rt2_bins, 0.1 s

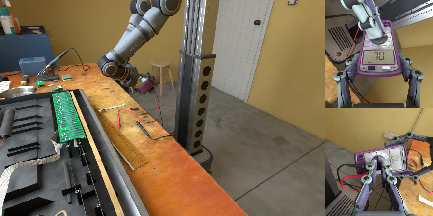R 243 44 847, -39 89 -23, 88 44 19, 8. L 256 108 836, -82 -11 -57, -57 36 74, 75. Camera 634 858 1178, -46 -75 -48, -86 51 2

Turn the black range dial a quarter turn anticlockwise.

0 128 128 128 131 119 134 254 128 128 128 128 128 128 97
